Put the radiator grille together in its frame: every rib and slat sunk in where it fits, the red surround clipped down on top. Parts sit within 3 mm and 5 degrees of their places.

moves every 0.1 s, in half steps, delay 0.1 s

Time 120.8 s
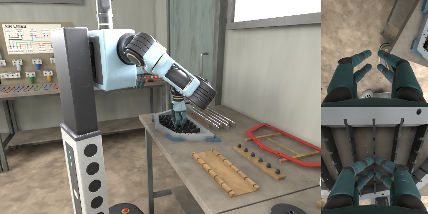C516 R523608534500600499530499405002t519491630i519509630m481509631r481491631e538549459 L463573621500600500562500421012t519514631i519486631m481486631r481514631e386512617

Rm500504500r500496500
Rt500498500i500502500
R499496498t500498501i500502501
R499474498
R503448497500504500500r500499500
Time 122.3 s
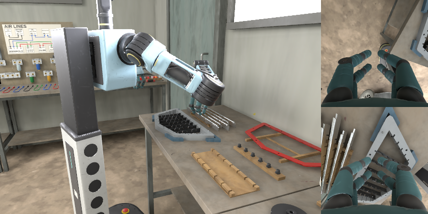C516 R550586522500600500427500432013t519485631i519514631m481514631r481486631e542542447 L463573621500600500562500421012t519514631i519486631m481486631r481514631e386512617

R556478474500568500500
R540484481500550498500
R521490489500528498500
hold
hold
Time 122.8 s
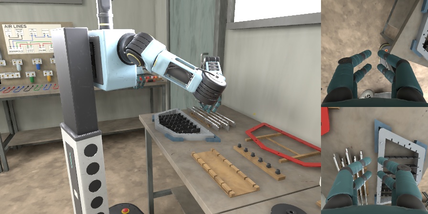C516 R560582518500600500405500469013t519485631i519514631m481514631r481486631e542540445 L463573621500600500562500421012t519514631i519486631m481486631r481514631e386512617

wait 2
R498500500 B500500499
R497500503500498500500 B500500497
R497500505 B500500496
R498498510500498500500 B500500495
R497498512500496500500 B500500494
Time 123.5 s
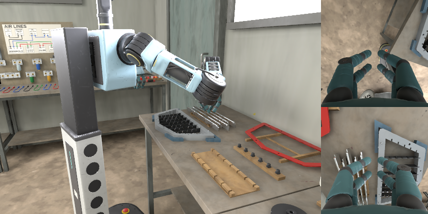C516 R560582518500600500405500469013t519485631i519514631m481514631r481486631e542540444 L464573621500600500561500421012t519514631i519486631m481486631r481514631e387512617

R494498515 B500500492
R494500517500496500500 B501500491
R493500519500496500500 B501500490
R495500521500494500500 B500500488
R494498523500494500500 B500500487
